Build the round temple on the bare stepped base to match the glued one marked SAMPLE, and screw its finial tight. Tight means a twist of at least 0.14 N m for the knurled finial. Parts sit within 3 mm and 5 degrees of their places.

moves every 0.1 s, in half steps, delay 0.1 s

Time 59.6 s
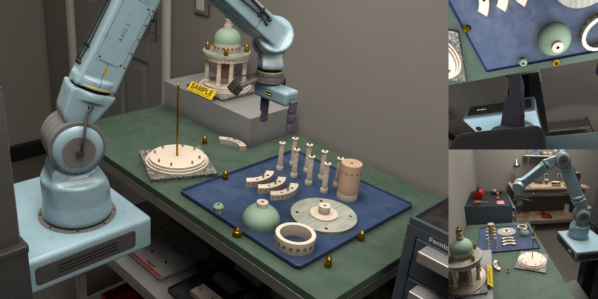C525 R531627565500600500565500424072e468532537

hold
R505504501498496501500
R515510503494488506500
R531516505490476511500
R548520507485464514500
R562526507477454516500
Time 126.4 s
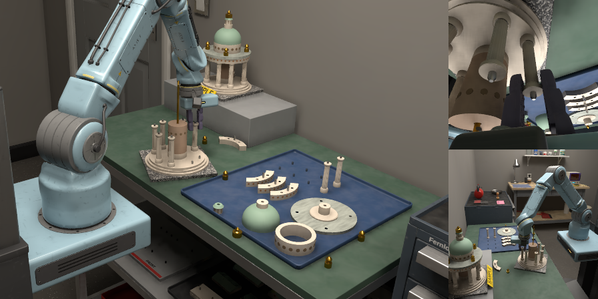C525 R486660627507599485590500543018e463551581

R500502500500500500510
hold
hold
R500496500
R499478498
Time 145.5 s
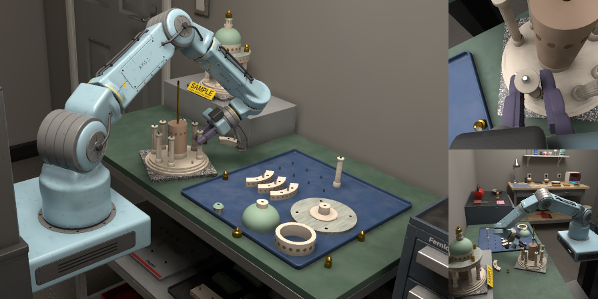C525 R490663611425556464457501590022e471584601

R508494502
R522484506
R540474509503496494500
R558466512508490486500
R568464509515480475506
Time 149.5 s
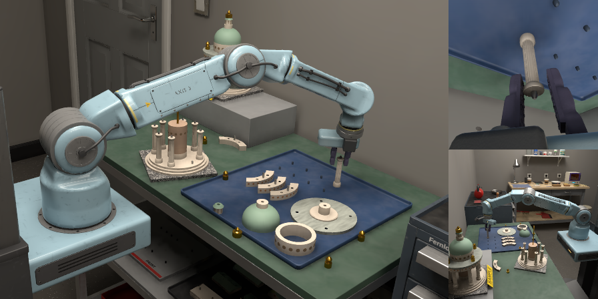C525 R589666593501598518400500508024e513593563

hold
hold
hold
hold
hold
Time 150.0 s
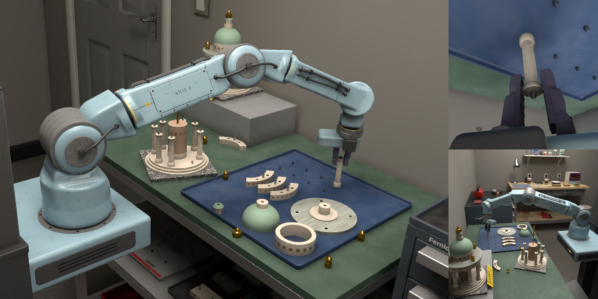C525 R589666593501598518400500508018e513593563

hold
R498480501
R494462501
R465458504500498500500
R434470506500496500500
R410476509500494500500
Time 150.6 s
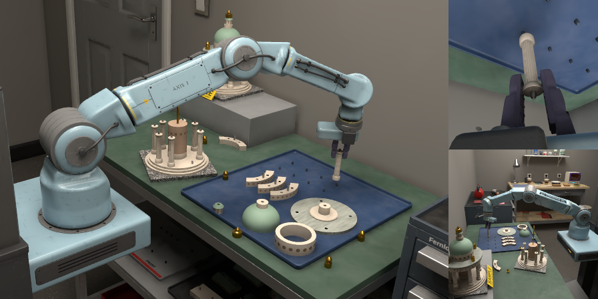C525 R585660594501598519400500507018e507581564

R393482512498492501500e435406508
R385488514498492501500e433414505
R382490512498490501500e431422506
R383490511499490503500e432432503
R384490512501492502500
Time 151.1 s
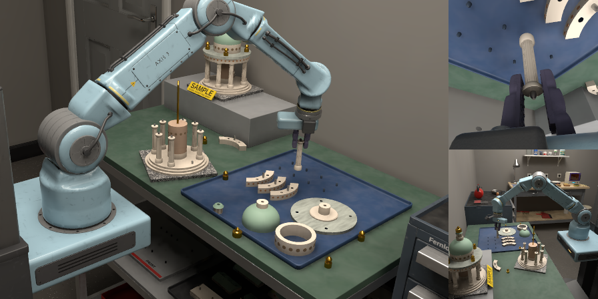C525 R555656597500598518400501499018e489558566

R383488513500492500500
R379486515498492501500
R381488514498490501500
R382494512501490502500
R379494511501492502500
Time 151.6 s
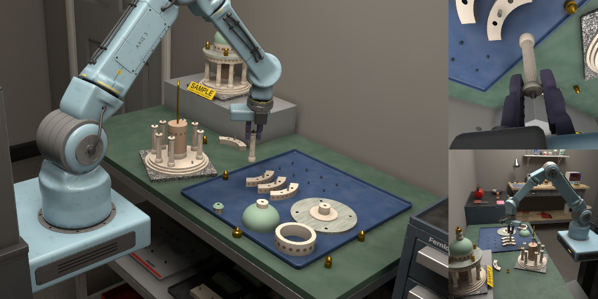C525 R523653602499598518400500490018e470544566

R383492513498492501500
R384492512498490501500
R394496509500492500500
R421506507500494500500
R456520508
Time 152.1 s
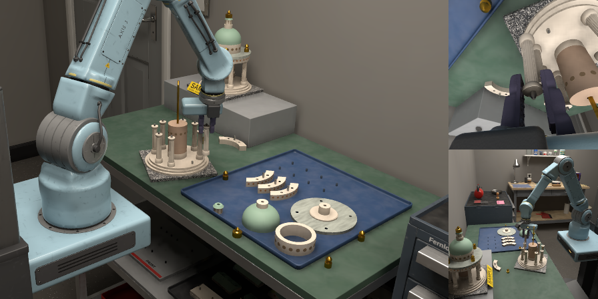C525 R493651605497598518401500483018e455537564

R484522505
R497512502
R500502500
hold
hold
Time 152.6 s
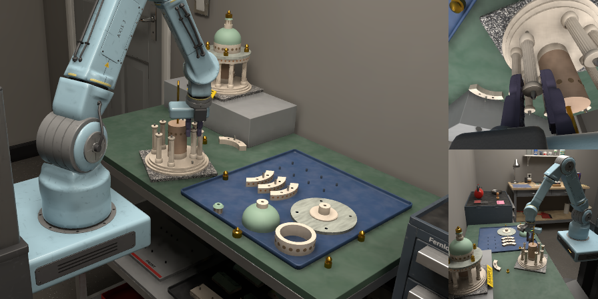C525 R489655606497598518402500482018e456538566

R500502500
R498508501499500503500
R498512501
R498512501
R498512501
R500512500
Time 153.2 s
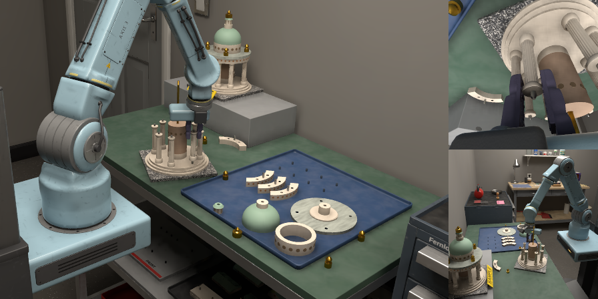C525 R489658606496598517402499482018e457539567

R500512500
R500512500
R500510500
hold
hold
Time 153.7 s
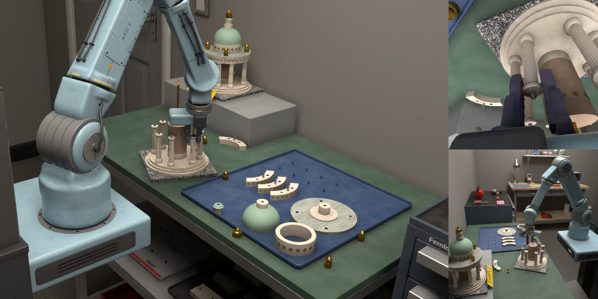C525 R489660606496598518402499482018e459540568

R500500500
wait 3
R500500500500500500514
R500500500500500500510
hold
hold
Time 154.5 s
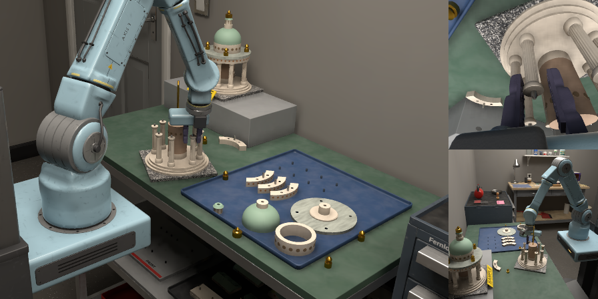C525 R489660606496598518402499482028e459540568

R501494502
R503478501
R505454501498498501500
R513426502496494500500
R526420508492486498504
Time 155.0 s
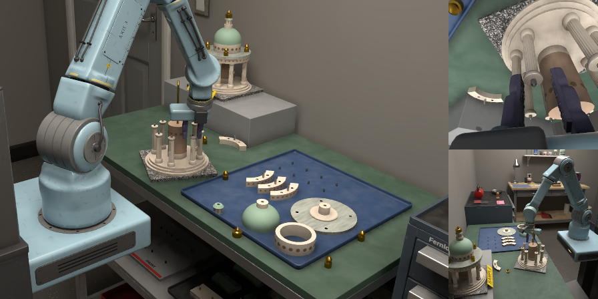C525 R490653606495598517402498481028e454536565

R553460522484466493500
R571506546475450489500
R559530577470442485500
R530532598473438481500
R514532610475436478500
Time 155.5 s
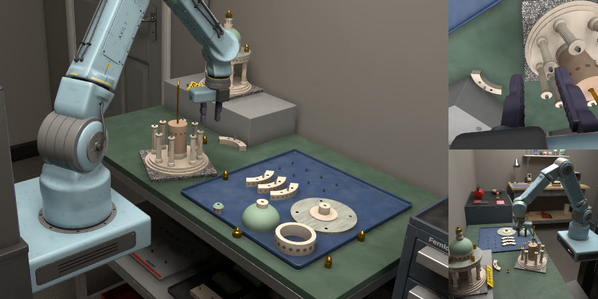C525 R503648618501600497417499445032e455547580

R515532612479438475500
R514530615482438473504
R515528616484438472500
R514528615487440470500
R513534604493446472500
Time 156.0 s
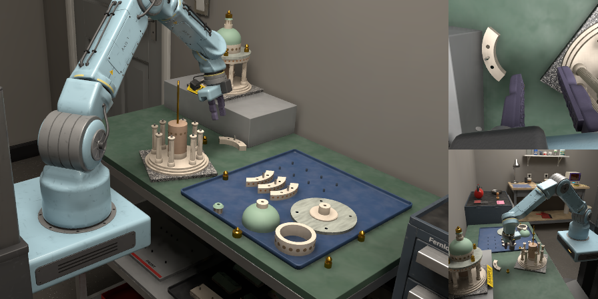C525 R509656651533594487465499406036e450568600

R511550582497458479500
R511562554498472485500
R506558526500486493500
R499544510501494497503
R498522501502498499503
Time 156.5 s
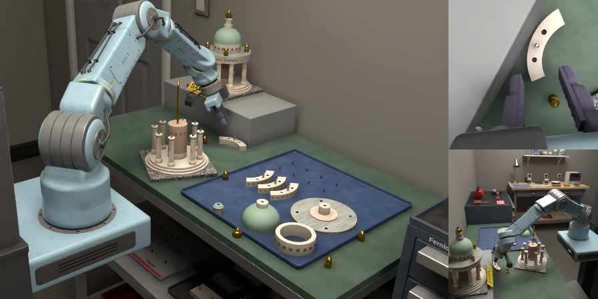C525 R511668664546589494487500401036e449582609

R500508500502498499497
R500500500500500500500
R500500500
hold
hold
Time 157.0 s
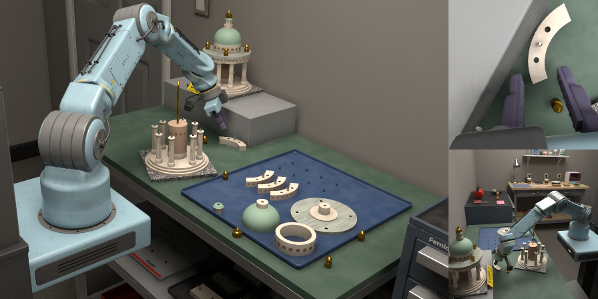C525 R511670664546589494487500401034e449582609

R499514498
R499530498
R499542498
R501544497
R502538499
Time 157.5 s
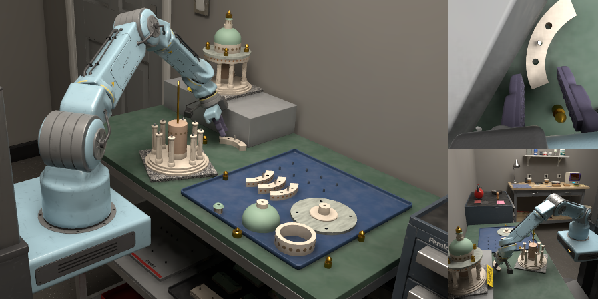C525 R511678664546589494487500401034e449587611

R501532497500500500494
R498518497
R498506497
R501500497
hold
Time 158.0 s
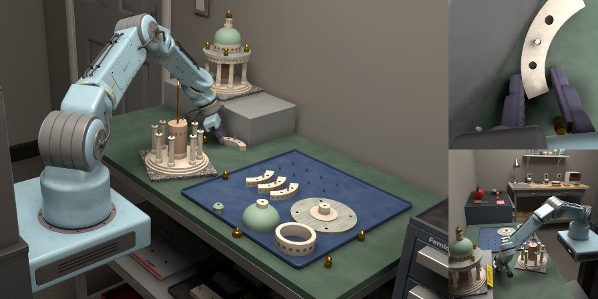C525 R511682663546589494487500401028e449589612

hold
R500500500500500500472
hold
hold
hold
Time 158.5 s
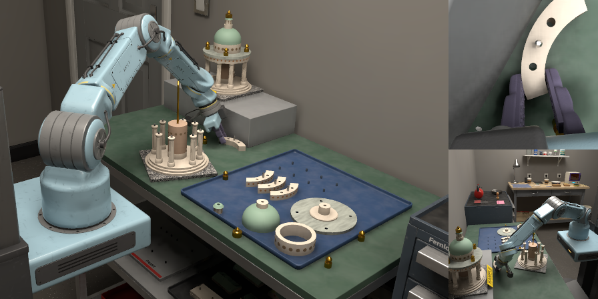C525 R511682663546589494487500401022e449589612

hold
hold
hold
hold
R500476500
R494452497
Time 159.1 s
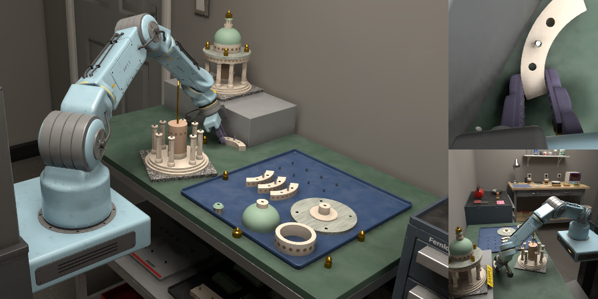C525 R511681663546589494487500401022e449588611

R465434488500498500500
R433430477500494500500
R411424471500492500500
R405430468500492500500
R401434470500492500500e436422454
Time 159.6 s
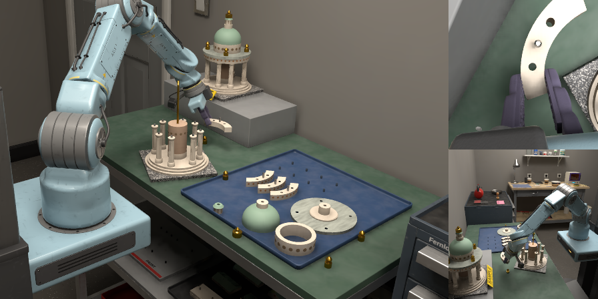C525 R490660657546589498494501400022e435568603

R404434466498494501500
R421432456498492501500
R441434439500492500500
R470452422500492500500
R497478420498494501500
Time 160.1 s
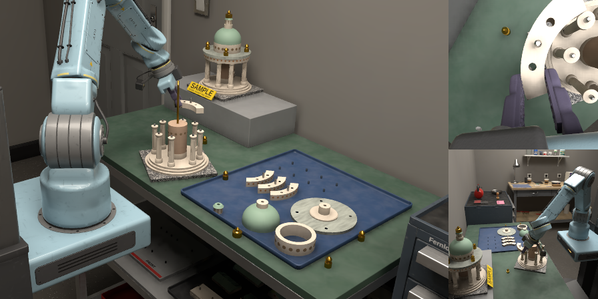C525 R474645644546589501501501400022e423548587

R506510448
R501530478499498498500
R498528497
R498510501500500500500
hold
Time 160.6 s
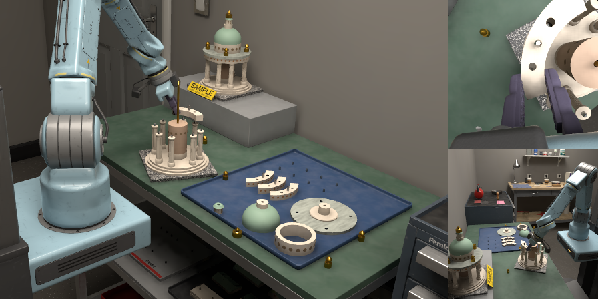C525 R475649637546589501503500400022e422547585

hold
R500500500
R501504497500498500500
R501510497500496500500
R501512497499496498500
R500510500499496498500
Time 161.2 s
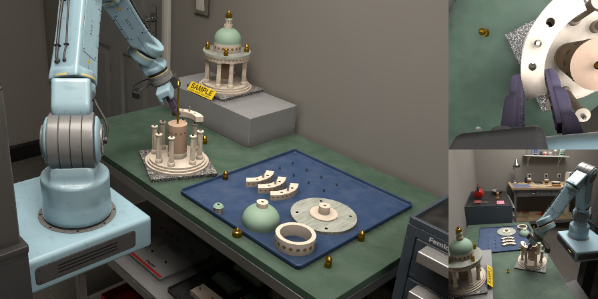C525 R475650636546589502504500400022e422547586

R500510500
R500510500
R500512500
R500510500
hold
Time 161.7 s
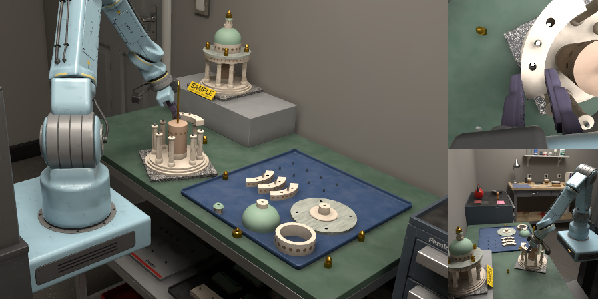C525 R475653636547588502506500400022e422549588

hold
hold
R500502500501500502515
R500502500501500502510
R502502499500500500500
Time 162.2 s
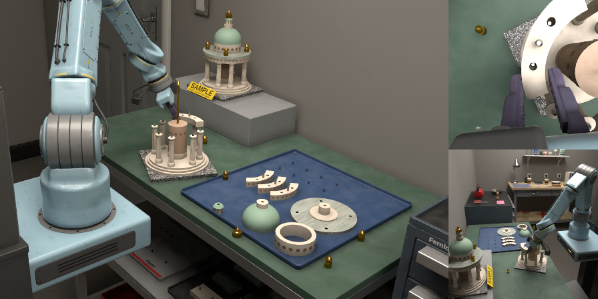C525 R475654636546589503506500400036e422549588

hold
R496490500
R488472503
R481448507500498500500
R481428511499496503500
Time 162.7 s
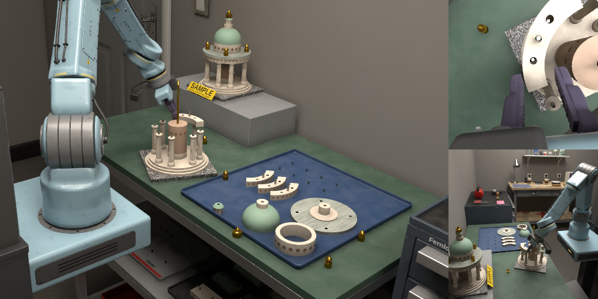C525 R473648637546589503506500400032e421545584

R511440523500492507503
R560478543499486510500
R596512560498484513496
R603528560496482514500
R605530545497480515492
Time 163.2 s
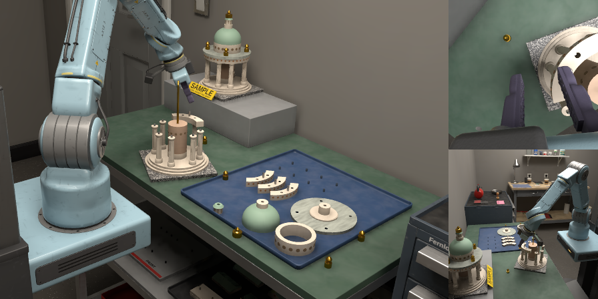C525 R491644649536593507521499402027e438548586

R610534521497480515500
R605534485496478516500
R596532450496478516500
R585530424495478515497
R570528410495480512500
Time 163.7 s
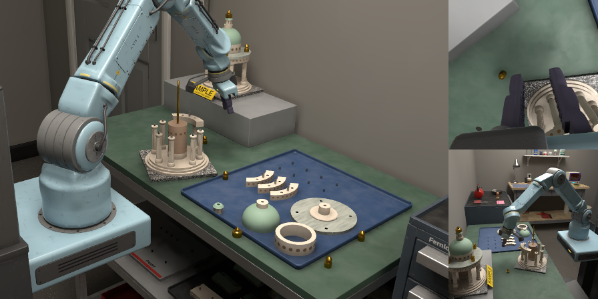C525 R516652639520598508539500408024e466554582

R559528400495482512500
R555528393494484513500
R553526392494484513500
R551524393493482511500
R550524392493482511496
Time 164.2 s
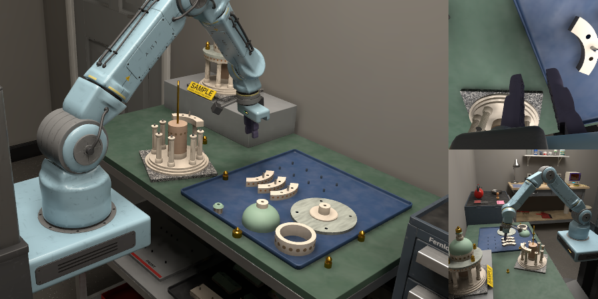C525 R529658613509599506552500415024e483553566

R550528392493482511500
R549530397492484510500
R545530406492486510500
R536532430495490508500e544522460
R521534460498494504500e532522479
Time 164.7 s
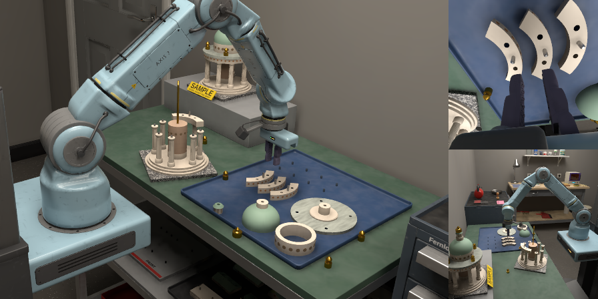C525 R541667586499600500564501423020e497557552

R509528483e519518496
R502514496e506508503
Re501502502
hold
hold
R501518502
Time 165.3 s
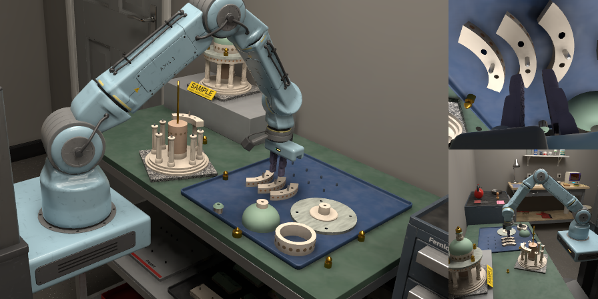C525 R542670585499600500565500424020e499559551

R504536502
R505542501
R503532501500500500492
R502518499
R502506496
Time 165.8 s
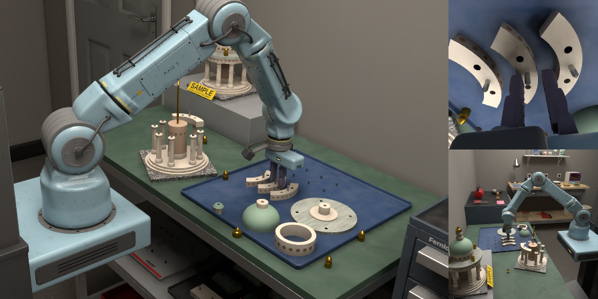C525 R543678585499600500565500424012e502564553

R502500496
hold
R500500500500500500488
hold
hold
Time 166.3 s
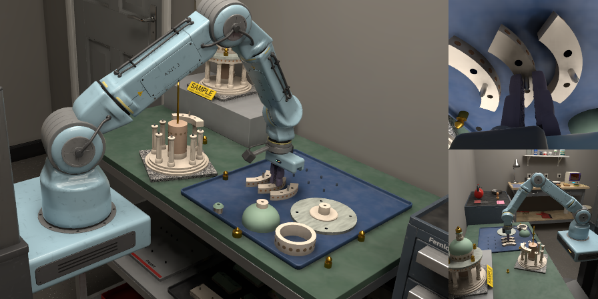C525 R543678584499600500565500424006e503564553

hold
hold
hold
R498476501
R497450502
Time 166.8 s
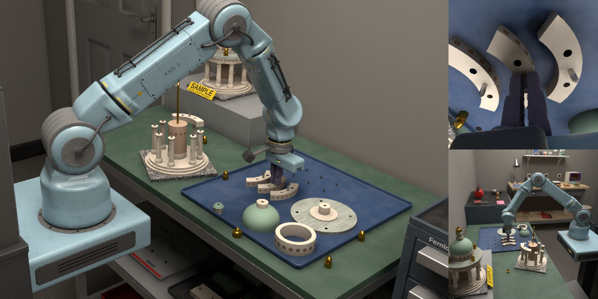C525 R543678584499600500565500424004e502563552

R481420504500508500500
R463406508500518500500
R430410516500532500500
R403432520498544501500
R385448526498550501500
